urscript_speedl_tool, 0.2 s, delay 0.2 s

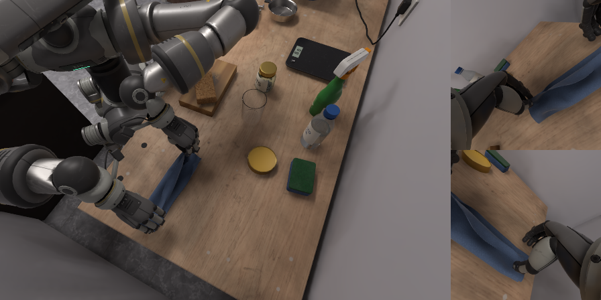R -179 584 105, 1 100 0, 89 -1 -46, 42, tips 12 12 104, 18 66 105, 3 67 105, -10 67 102, -24 68 92. L -103 568 267, 1 100 0, -89 1 46, 0, tips 13 -36 103, 18 -46 106, 3 -46 104, -10 -42 102, -23 -43 92. Camera 632, 1 90 43, 100 -1 0

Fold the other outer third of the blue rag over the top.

speedl(in_tool([0.000, 0.000, 0.000, 0.00, 0.00, 0.00]), a=5) # right
rq_move(122) # right
set_thumb([0.000, 0.000, 0.000]) # right
set_index([0.000, 0.000, 0.000]) # right
set_middle([0.000, 0.000, 0.000]) # right
set_ring([0.000, 0.000, 0.000]) # right
set_little([0.000, 0.000, 0.000]) # right
speedl(in_tool([-0.002, 0.007, -0.006, 0.00, 0.00, 0.00]), a=5) # left
rq_move(255) # left
set_thumb([0.000, 0.000, 0.000]) # left
set_index([0.000, 0.000, 0.000]) # left
set_middle([0.000, 0.000, 0.000]) # left
set_ring([0.000, 0.000, 0.000]) # left
set_little([0.000, 0.000, 0.000]) # left
